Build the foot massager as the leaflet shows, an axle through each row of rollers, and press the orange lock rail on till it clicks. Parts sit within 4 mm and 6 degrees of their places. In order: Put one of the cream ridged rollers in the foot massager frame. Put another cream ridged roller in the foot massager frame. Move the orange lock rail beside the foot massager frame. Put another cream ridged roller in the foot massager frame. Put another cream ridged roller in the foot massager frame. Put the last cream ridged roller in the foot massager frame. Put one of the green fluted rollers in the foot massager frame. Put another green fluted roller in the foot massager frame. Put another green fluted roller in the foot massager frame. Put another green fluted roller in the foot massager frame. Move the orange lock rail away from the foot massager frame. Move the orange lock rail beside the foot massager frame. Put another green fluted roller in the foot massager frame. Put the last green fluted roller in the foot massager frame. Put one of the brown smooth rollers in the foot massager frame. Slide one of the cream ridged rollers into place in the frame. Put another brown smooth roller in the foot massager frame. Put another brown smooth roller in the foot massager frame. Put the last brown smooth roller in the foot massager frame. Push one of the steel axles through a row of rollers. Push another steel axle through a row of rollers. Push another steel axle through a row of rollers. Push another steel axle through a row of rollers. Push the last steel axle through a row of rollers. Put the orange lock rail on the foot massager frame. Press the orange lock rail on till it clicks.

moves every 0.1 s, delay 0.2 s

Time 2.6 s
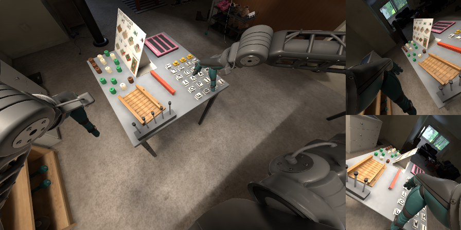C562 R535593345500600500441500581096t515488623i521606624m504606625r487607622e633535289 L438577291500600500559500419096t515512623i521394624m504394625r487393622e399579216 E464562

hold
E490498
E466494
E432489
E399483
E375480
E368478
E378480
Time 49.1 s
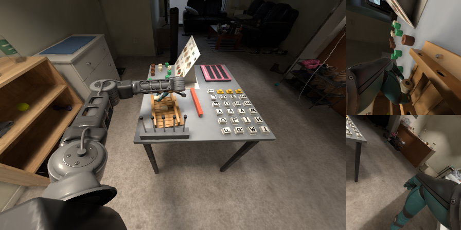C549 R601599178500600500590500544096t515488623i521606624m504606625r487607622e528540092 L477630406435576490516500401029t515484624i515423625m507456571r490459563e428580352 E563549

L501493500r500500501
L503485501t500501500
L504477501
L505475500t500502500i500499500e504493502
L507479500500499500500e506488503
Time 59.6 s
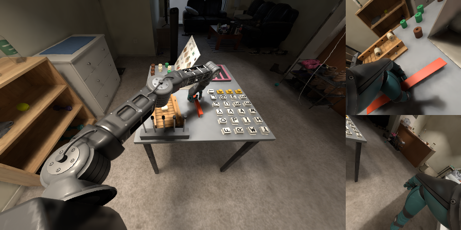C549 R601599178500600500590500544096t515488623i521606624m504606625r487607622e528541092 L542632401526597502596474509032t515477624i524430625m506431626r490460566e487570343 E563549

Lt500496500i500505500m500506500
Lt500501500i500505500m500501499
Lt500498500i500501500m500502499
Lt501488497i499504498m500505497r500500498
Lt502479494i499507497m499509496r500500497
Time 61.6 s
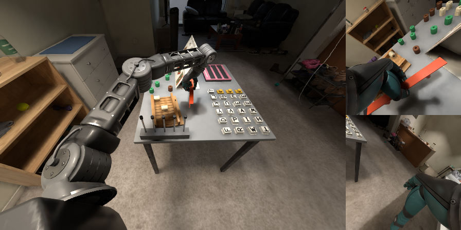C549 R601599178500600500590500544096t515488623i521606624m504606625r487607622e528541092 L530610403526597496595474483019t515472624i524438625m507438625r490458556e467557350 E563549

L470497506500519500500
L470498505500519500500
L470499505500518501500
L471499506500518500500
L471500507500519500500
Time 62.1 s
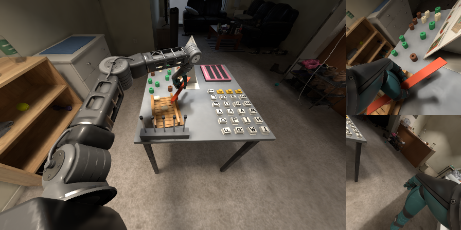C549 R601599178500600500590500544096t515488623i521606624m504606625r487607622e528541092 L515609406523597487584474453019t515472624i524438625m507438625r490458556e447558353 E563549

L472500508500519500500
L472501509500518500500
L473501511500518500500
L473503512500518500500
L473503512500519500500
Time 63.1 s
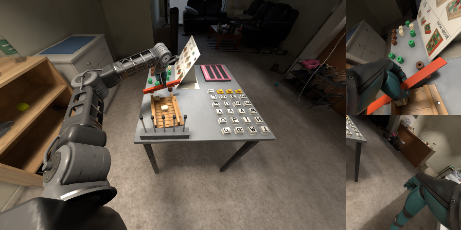C549 R601599178500600500590500544096t515488623i521606624m504606625r487607622e528541092 L486611416510597476537474411019t515472624i524438625m507438625r490458556e418570350 E563549

L480515509500514500500
L486522506500509500500
L493527502e493510495
L498525500
L500522500501500500500
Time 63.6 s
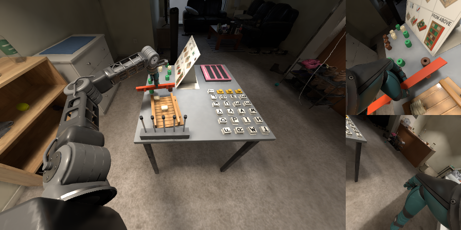C549 R601599178500600500590500544096t515488623i521606624m504606625r487607622e528541092 L474617421503597474513474404019t515472624i524438625m507438625r490458556e410575347 E563549

L500518500
L499512500
hold
hold
hold
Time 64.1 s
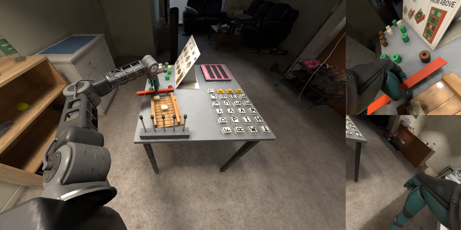C549 R601598178500600500590500544096t515488623i521606624m504606625r487607622e528540092 L473627421503597475512475404019t515472624i524438625m507438625r490458556e409577346 E563549

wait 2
L501500500501501500500
L501501501502501500500
L500503501503501501500
L499503501503501501500
L499503501503501501500
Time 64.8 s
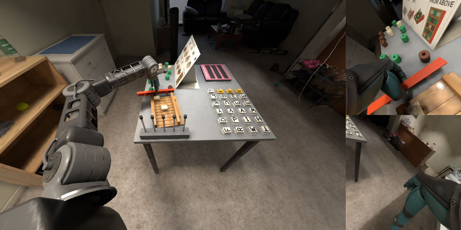C549 R601598178500600500590500544096t515488623i521606624m504606625r487607622e528540092 L474627421503597476511476404019t515472624i524438625m507438625r490458556e408577346 E563549

L500503501503501500500
L500503501504501500500
L500503500504500501500
L500503500503500501500
L500503501
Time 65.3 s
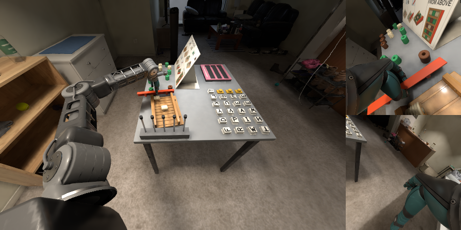C549 R601598178500600500590500544096t515488623i521606624m504606625r487607622e528540092 L474629422501598482509482402019t515472624i524438625m507438625r490458556e406579344 E563549

L500502501501501500500
L500502500
L500502500
L500502500
L500502500
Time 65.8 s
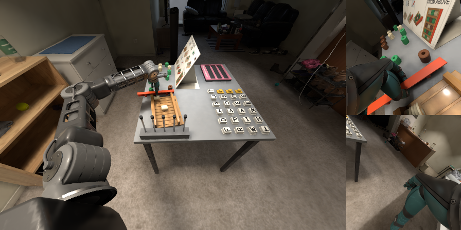C549 R601598178500600500590500544096t515488623i521606624m504606625r487607622e528540092 L474631422501599485509485402019t515472624i524438625m507438625r490458556e406579344 E563549

L500503500
L500500500
hold
Li499507498m499508497r500499499
hold
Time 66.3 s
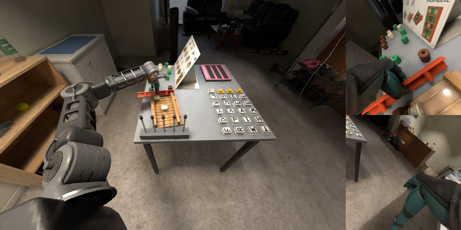C549 R601598178500600500590500544096t515488623i521606624m504606625r487607622e528540092 L474632422500599485509485402004t516462622i523443624m506443623r490458556e406579344 E563549

Lm499509497
Lt500486495i499508497m500509496
Lt500489496i499507498m500508497
Lt500496499i500503500m500503499
Lt500501500i500499500m499499500
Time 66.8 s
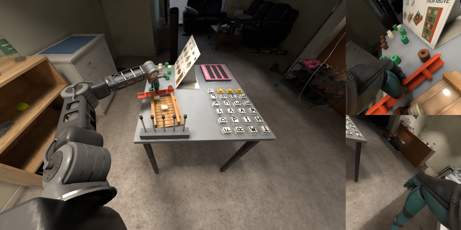C549 R601598178500600500590500544096t515488623i521606624m504606625r487607622e528540092 L474631422501599485509485402003t516462622i523443624m506444624r490457555e406579344 E563549

Lt500503500i500497500m499497500
Lt500504500i500495500m500495500
Lt499514501i501486500m500485500r500502504
Lt499515502i500487501m500485500r500501505
Lm500490500r500501505
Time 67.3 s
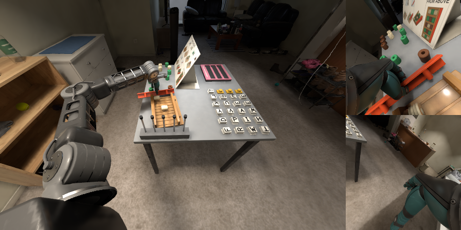C549 R601598178500600500590500544096t515488623i521606624m504606625r487607622e528540092 L474631422501599485509485402010t516465622i523440625m506440625r490457555e406579344 E563549

Lt500504501r500501506
Lt500501500i500499500r500501505
Lr500501504
hold
hold
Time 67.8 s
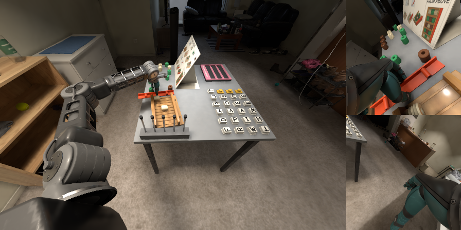C549 R601598178500600500590500544096t515488623i521606624m504606625r487607622e528540092 L474631422501599485509485402037t515479624i523427625m506427625r490459564e406579344 E563549

Lr500500501
hold
L500499500
L499493500
L498486500t500501501i500499500m500499501
L496478499500499499500
L492474499501499497500t500501500
L485478497502499492500
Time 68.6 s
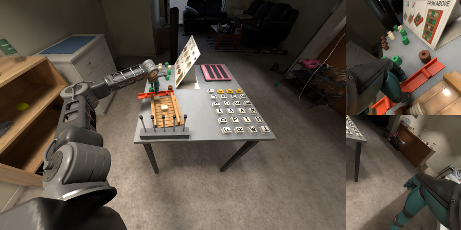C549 R601598178500600500590500544096t515488623i521606624m504606625r487607622e528540092 L473628422501599485509485402038t515479624i523427625m506427625r490460566e406579344 E563549

L477486496503499488500m500501500
L473494495504498485500e472527474
L473498496504498483500t500499500e474530472
L474500496504498482500i500501500
L473499496504497483500m500501500
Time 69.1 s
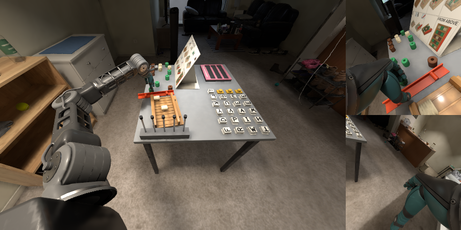C549 R600598178500600500590500544096t515488623i521606624m504606625r487607622e528540092 L465619421516598489509488401039t515480624i523426625m506426626r490460566e397586337 E563549

L472498496504497483500
L473500496504498483500
L474500497505498483500e490528471
L474499497505498483500e494528472
L474500497504497483500i500501500e497527474
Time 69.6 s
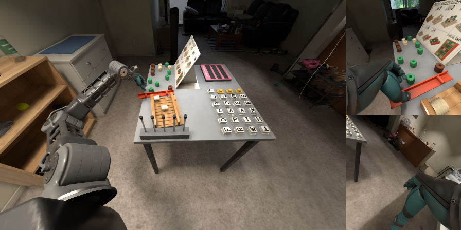C549 R601598178500600500590500544096t515488623i521606624m504606625r487607622e528540092 L453618419546589497510491401037t515479624i523427625m506427626r490460566e386599322 E563549

L475500497504497483500i501500500m500501500
L476502497504498483500t500499500i500501500
L478503497504498483500t499500500
L482507497504498484500t500495499i500503499m500503499r500500499
L486510498504498485500t500498500i500501500m500501500r500501500
